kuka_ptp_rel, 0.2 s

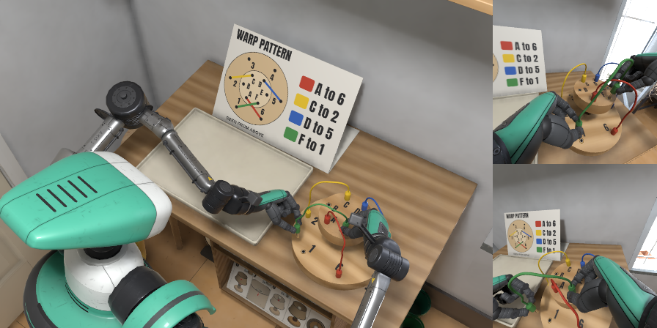R joints 64 77 -34 100 -67 64 -157, 543 -279 195, -11 66 -74, 99 14 -3, 2, tips 14 35 124, 16 58 125, 7 45 63, -10 43 56, -22 42 51. L joints 119 17 -100 115 45 -62 141, 482 -171 141, 12 -67 -73, -98 -17 0, 2, tips 15 -35 124, 16 -59 125, 7 -45 62, -10 -43 56, -22 -42 51. Torso joints 156. Base. Camera -52 -639 1356, 38 45 -80, 72 -69 -5

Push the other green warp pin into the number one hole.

R: PTP_REL {A1 -0.07, A2 -0.03, A3 -0.03, A4 -0.04, A5 -0.02, A6 -0.07, A7 -0.07}
R: GRIP(0.0)
R: SET_thumb({thumb_x 0.9, thumb_y 2.8, thumb_z -1.9})
R: SET_index({index_x 1.0, index_y -2.5, index_z -1.0})
L: GRIP(0.0)
